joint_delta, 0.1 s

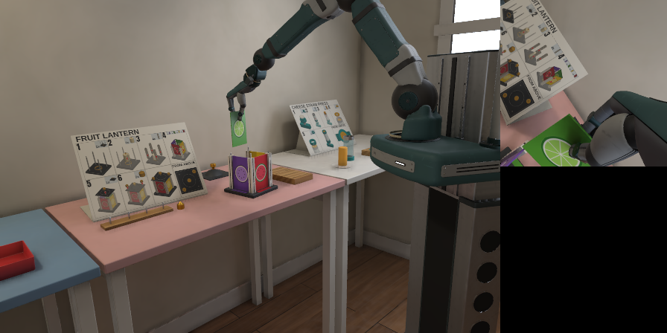R joints 49 25 97 17 -7, 479 -458 285, -1 -9 -100, 73 -68 5, 0, tips 15 39 124, 21 52 126, 3 52 126. Torso joints 691. Base. Camera 662 931 437, -15 -96 -24, -98 17 -4

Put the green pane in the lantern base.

R502497502501499500t501507498i500495499m500497499 B540498449
